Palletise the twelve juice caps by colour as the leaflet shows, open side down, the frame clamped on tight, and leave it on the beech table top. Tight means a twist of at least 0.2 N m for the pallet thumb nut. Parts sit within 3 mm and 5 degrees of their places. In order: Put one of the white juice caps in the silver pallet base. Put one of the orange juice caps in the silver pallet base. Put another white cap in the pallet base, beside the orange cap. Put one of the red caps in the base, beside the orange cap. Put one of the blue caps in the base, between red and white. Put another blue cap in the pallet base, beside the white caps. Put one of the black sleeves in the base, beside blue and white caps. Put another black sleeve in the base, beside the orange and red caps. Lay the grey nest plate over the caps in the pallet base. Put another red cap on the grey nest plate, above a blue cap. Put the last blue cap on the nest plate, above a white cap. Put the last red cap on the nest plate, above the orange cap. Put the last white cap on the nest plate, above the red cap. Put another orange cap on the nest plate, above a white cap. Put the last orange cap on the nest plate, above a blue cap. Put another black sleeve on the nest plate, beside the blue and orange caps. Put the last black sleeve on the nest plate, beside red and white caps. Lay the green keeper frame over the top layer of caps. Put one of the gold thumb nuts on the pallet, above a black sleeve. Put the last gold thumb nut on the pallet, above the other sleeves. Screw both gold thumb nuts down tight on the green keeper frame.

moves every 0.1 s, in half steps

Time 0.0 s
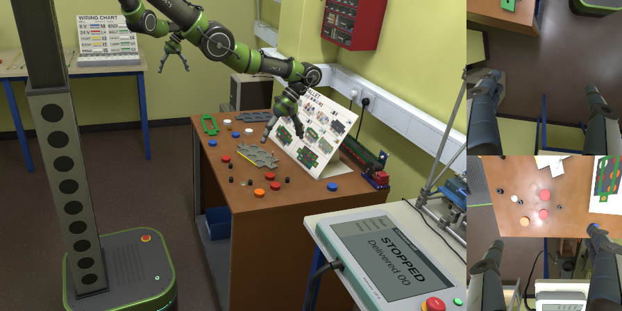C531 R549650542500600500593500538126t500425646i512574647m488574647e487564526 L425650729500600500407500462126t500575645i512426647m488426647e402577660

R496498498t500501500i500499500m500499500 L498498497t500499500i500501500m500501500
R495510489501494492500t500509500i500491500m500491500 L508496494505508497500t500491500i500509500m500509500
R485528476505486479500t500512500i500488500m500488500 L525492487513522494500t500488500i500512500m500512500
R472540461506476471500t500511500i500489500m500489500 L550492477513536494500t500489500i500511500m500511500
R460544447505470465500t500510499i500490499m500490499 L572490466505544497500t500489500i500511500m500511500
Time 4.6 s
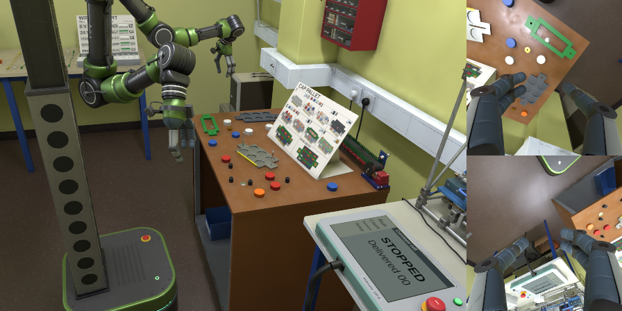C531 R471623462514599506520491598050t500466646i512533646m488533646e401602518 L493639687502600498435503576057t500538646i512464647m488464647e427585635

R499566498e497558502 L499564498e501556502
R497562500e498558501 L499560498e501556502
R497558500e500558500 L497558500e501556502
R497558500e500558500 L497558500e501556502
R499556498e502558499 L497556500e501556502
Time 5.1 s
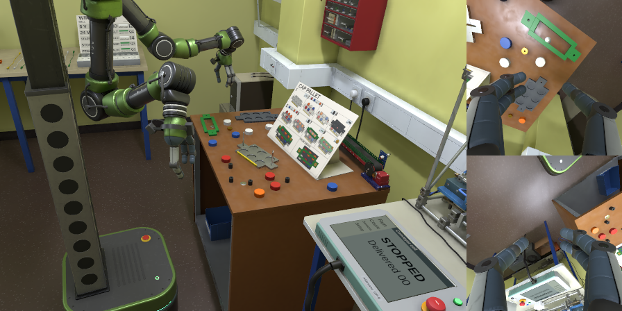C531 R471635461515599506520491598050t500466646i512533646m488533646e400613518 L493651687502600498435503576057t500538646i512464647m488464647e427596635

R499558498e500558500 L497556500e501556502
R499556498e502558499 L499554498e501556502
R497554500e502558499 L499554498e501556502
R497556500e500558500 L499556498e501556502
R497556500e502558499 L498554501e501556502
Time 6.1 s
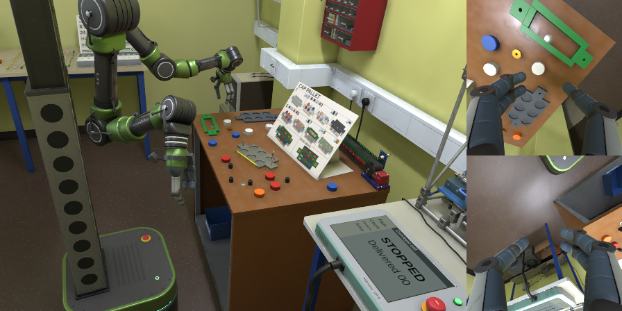C531 R471657461515599506520491598050t500466646i512533646m488533646e400635518 L493673687502600498435503576057t500538646i512464647m488464647e427618635

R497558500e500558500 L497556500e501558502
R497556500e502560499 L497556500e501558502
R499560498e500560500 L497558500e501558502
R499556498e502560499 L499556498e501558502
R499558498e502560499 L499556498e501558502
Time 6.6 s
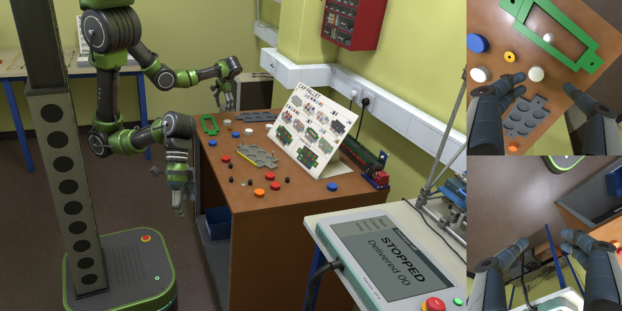C531 R471668461515599506520491598050t500466646i512533646m488533646e400646518 L493685687502600498435503576057t500538646i512464647m488464647e427630635

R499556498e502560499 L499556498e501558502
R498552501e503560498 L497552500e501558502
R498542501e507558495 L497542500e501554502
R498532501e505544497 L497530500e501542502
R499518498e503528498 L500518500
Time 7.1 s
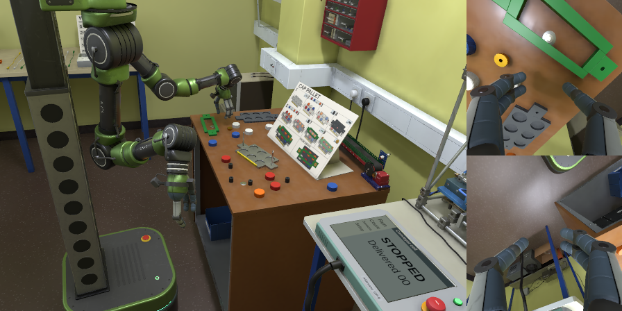C531 R471677462515599506520491598050t500466646i512533646m488533646e401657518 L493693687502600498435503576057t500538646i512464647m488464647e427641635

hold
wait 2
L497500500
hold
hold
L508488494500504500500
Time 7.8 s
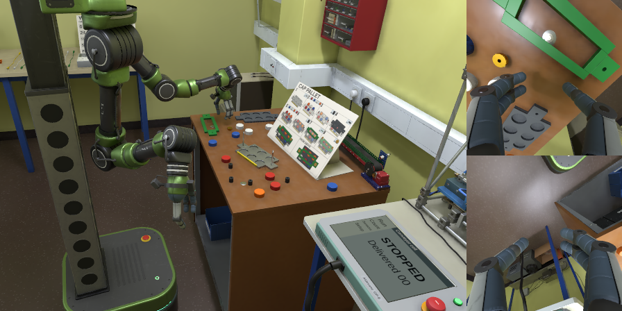C531 R471678461514599506520491598050t500466646i512533646m488533646e401659518 L493694687502600498435503576057t500538646i512464647m488464647e427642635

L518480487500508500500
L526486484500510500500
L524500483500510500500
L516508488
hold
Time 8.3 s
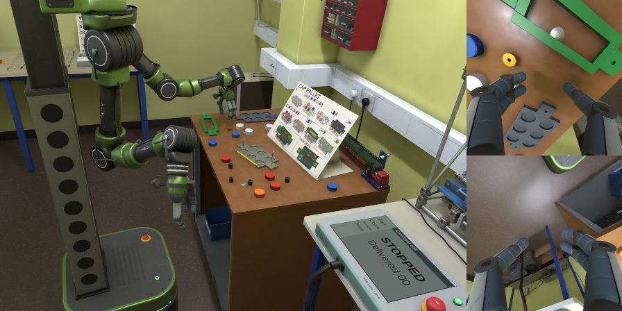C531 R471678461514599506520491598050t500466646i512533646m488533646e401659517 L497693684502600498439503579057t500538646i512464647m488464647e429640634

hold
hold
hold
L521484485500504500500
L544474469500508500500
L568472454500510500500
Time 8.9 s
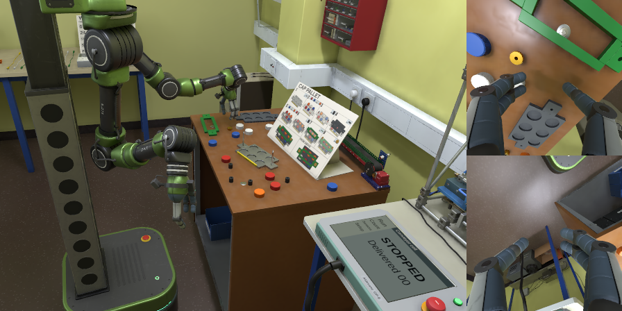C531 R471678461515599506520491598050t500466646i512533646m488533646e401659518 L501691682502600498441503581057t500538646i512464647m488464647e431639634

L579484449500512500500
L570504453499510498500
L555518461499510498500
L531518475
L517510486
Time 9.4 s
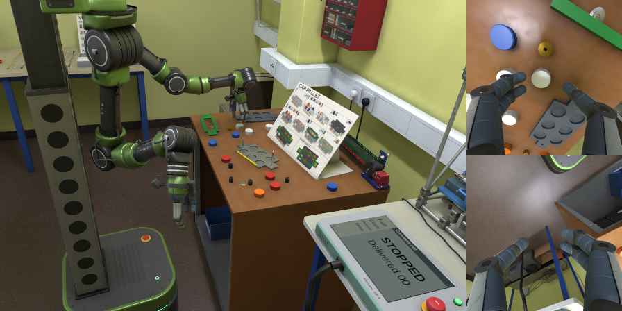C531 R471678461514599506520491598050t500466646i512533646m488533646e401659518 L513692674502600497446503584057t500538646i512464647m488464647e440633632

hold
hold
hold
hold
L506508501
L511516502
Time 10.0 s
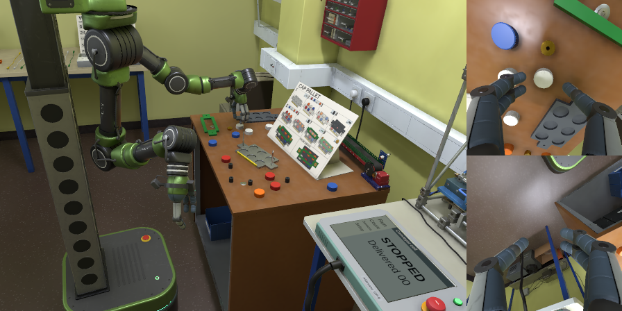C531 R471678461514599506520491598050t500466646i512533646m488533646e401659518 L513693674502600497447504585057t500538646i512464647m488464647e440632631

L511526502
L507532500
L502536499
L500536500
L498526501
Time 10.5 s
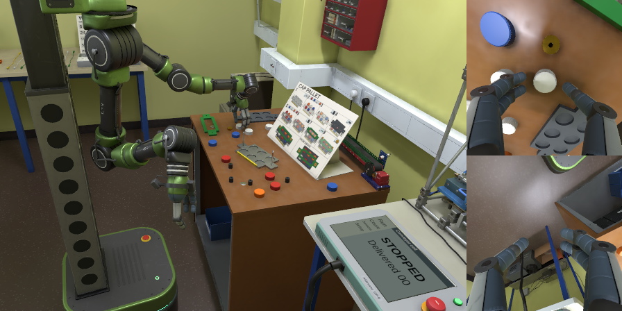C531 R471678461514599506520491598050t500466646i512533646m488533646e401659518 L515700674502600497447504585057t500538646i512464647m488464647e443629632

hold
hold
hold
hold
Lt500496500i500504500m500504500
L494498499t500488500i500512500m500512500
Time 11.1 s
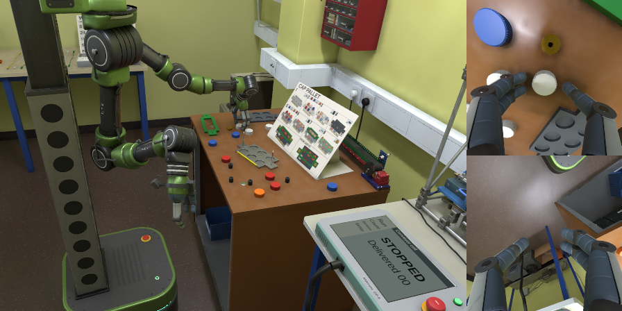C531 R471678461514599506520491598050t500466646i512533646m488533646e401659518 L515701674502600497447504584054t500536646i512465647m488465647e443628632

Lt500488500i500512500m500512500
Lt500498500i500501500m500501500
L497496500t500492498i500506499m500506499
L497488500t500496500i500504500m500504500
L499464498t500492498i500507499m500507499
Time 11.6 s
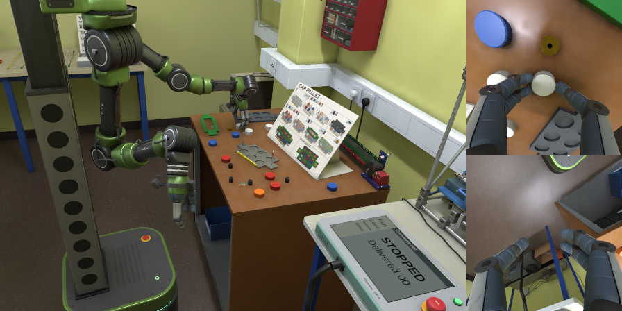C531 R471678461514599506520491598050t500466646i512533646m488533646e401659518 L515701674502600497447504585034t500526646i512475647m488475647e443629632

L501440492t500487496i500511497m500511497
L515436462500508500500t500484494i500512496m500512496
L528448426501516502500t500487495i500511496m500511496
L540468391501524502500t500486496i500512497m500512497
L545484373500526500500t500487496
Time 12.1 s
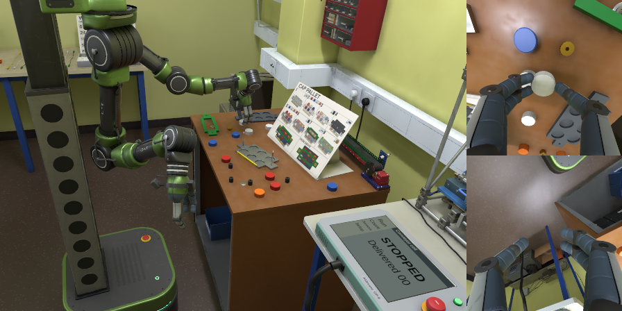C531 R471678461514599506520491598050t500466646i512533646m488533646e401659518 L519691663501600497454503589031t500524644i512476646m488476646e443630628

L543492364500528500500t500486496i500512497
L541496361500530500500
L540496359500532500500
L539496357499534498500
L533496354499536498500
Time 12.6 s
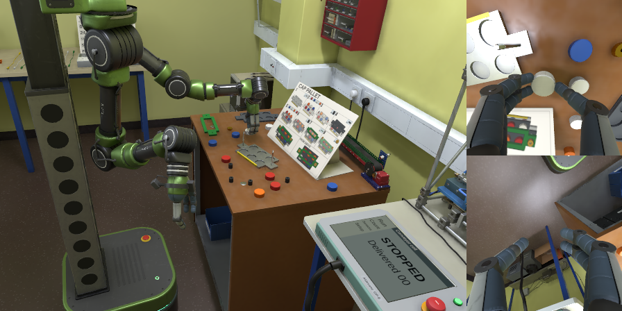C531 R471678461514599506520491598050t500466646i512533646m488533646e401659518 L528691636501600497473503596031t500524644i512476646m488476647e446630615

L528494353497538500500
L525492352498538501500
L522488355500540500500t500487497i500511497m500511497
L520488356499540498500
L517490355499542498500
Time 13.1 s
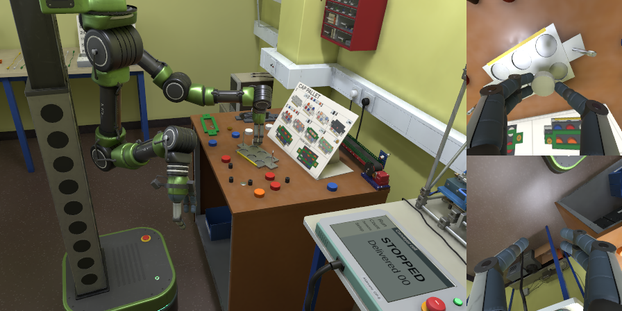C531 R471678461514599506520491598050t500466646i512533646m488533646e401659518 L533689608500600497499503600031t500524645i512476646m488476647e447629602

L514492358497542500500
L508500367498542501500t500489496i500510497m500510497
L504520399499532498500t500489497i500509498
L500542438499520498500t500490497m500509498
L499554471499510498500
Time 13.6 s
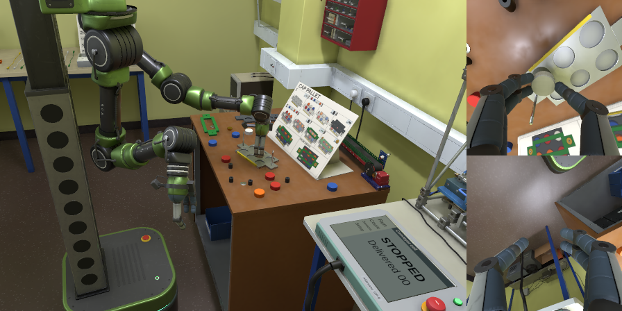C531 R471678461514599506520491598050t500466646i512533646m488533646e401659518 L535692587499600497521503598032t500524645i512476647m488476647e448626592

L499552491
L498536497
hold
L497506500
hold
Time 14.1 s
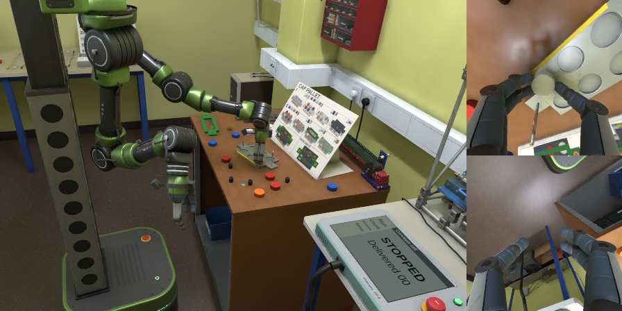C531 R471678461514599506520491598050t500466646i512533646m488533646e401659518 L535698586499600496522504598032t500524645i512476647m488476647e449624591

hold
hold
hold
hold
L498498504
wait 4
L501496502498500501500
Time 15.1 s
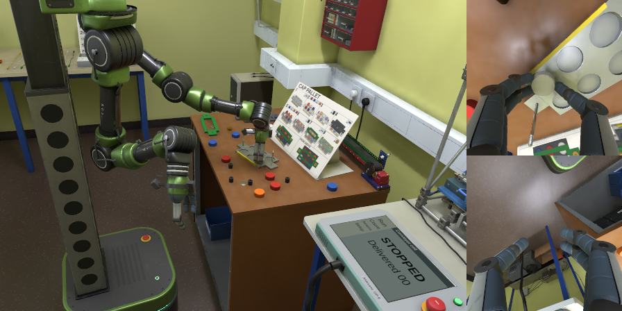C531 R471678461514599506520491598050t500466646i512533646m488533646e401659518 L535698587500600496522504598032t500524645i512476647m488476647e449625591

L503496500
L503500500
L500508500
L498510501
L498508501
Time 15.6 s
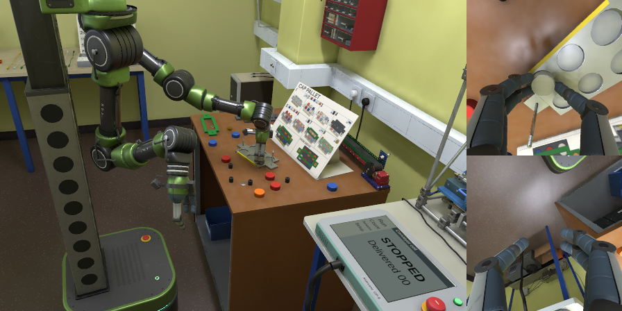C531 R471678461514599506520491598050t500466646i512533646m488533646e401659518 L535699587499600496522504598032t500524645i512476647m488475647e450622591

hold
L498500501500500500500
hold
hold
hold
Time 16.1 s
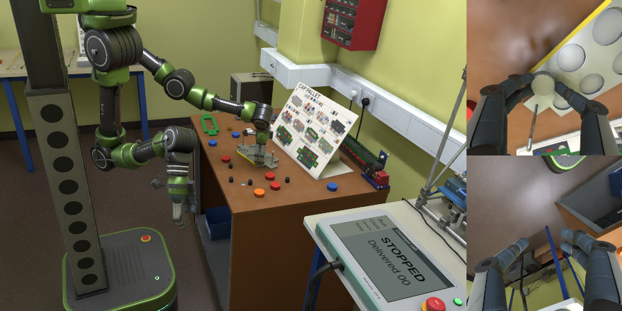C531 R471678461514599506520491598050t500466646i512533646m488533646e401659518 L535700587499600496522504598032t500524645i512475647m488475647e451622591

Lt500493498i500507498m500507498
L498496501t500498499i500502499m500502499
L498494501t500501500i500499500m500499500
L498490501t500502500i500498500m500498500
L497482500t500503500i500497500m500497500
L497474500500502500500t500504500i500496500m500496500
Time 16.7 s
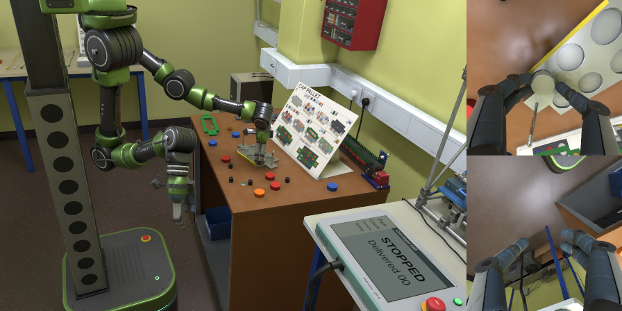C531 R471678461514599506520491598050t500466646i512533646m488533646e401659518 L536698587499600496522504598038t500527645i512473647m488472647e451622591

L495454493500504500500t500511500i500490500m500490500
L492438486500510500500
L486442463500522500500
L480456441500534500500
L479472422500544500500
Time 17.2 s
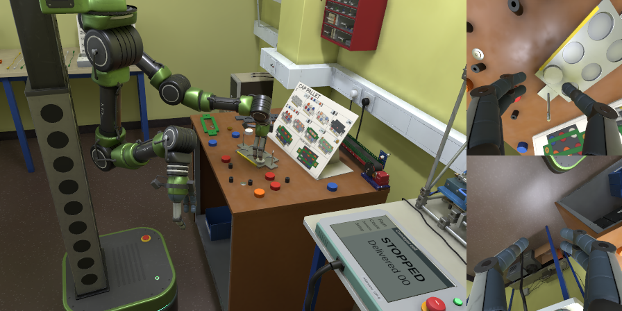C531 R471678461514599506520491598050t500466646i512533646m488533646e401659518 L534689581498600496533504594057t500537645i512464647m488464647e447627590

L479484415500548500500
L482492412500550500500
L485498413500552500500
L490498417500552500500
L492498420499552498500
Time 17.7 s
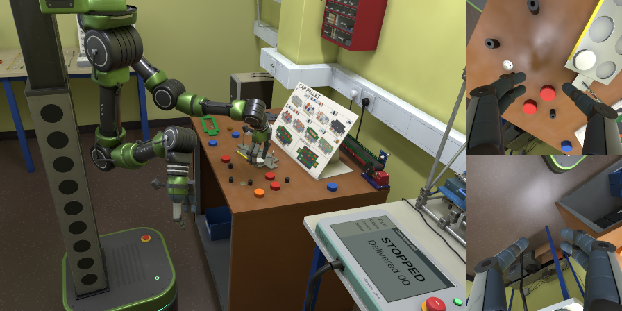C531 R471678461514599506520491598050t500466646i512533646m488533646e401659518 L531688564497600497563504578057t500537645i512463647m488463647e442630584

L494498423499550498500
L497500426499550498500
L499500430499550498500
L500500431499552498500
L501500433499552498500
